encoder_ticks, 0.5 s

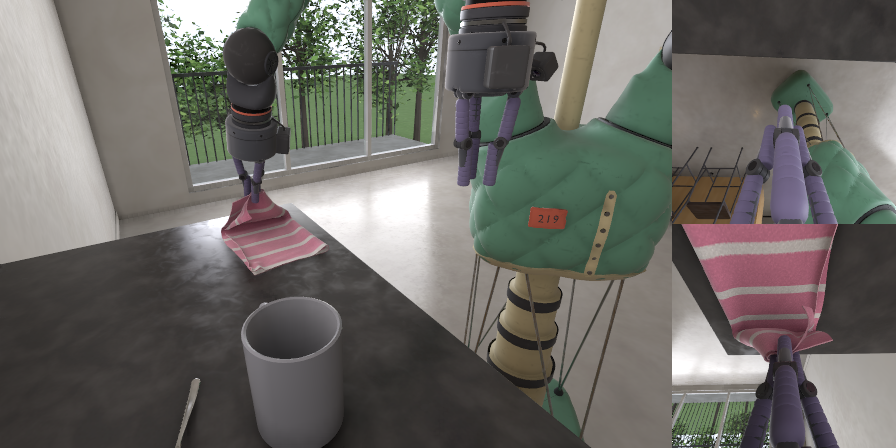R joints 41 14 22 92 -45 49 -87, 350 -580 94, -20 -22 -96, 96 -22 -15, 6. L joints -42 52 4 76 -17 62 36, 487 -205 197, 0 0 -100, -26 -97 0, 20. Torso joints 326. Camera 947 -228 333, -87 -28 -41, -29 96 -3
2513,2210,2295,3091,1532,2601,1058,6,1574,2637,2092,2915,1855,2758,2461,20,326

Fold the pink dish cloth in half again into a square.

2407,2321,2346,3022,1394,2693,1283,7,1574,2636,2092,2916,1855,2758,2462,20,326
